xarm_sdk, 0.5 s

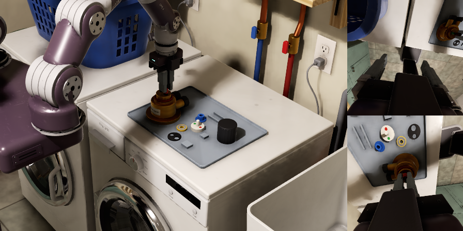R 503 -66 118, 0 0 -100, -100 1 0, 13. L 409 184 292, 0 0 -100, 0 -100 0, 94. Base. Camera -493 -1236 1031, 55 62 -55, 76 -65 2
right.set_servo_cartesian([502.8, -66.5, 117.6, -179.9, -0.1, -90.7])
right.set_gripper_position(116)
left.set_servo_cartesian([409.4, 184.3, 291.5, 180.0, 0.1, 0.0])
left.set_gripper_position(850)
base.move(0.0, 0.0, 0.0)

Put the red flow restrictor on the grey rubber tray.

right.set_servo_cartesian([502.0, -66.7, 130.9, -180.0, -0.1, -90.6])
right.set_gripper_position(77)
base.move(-0.2, -0.2, 0.0)
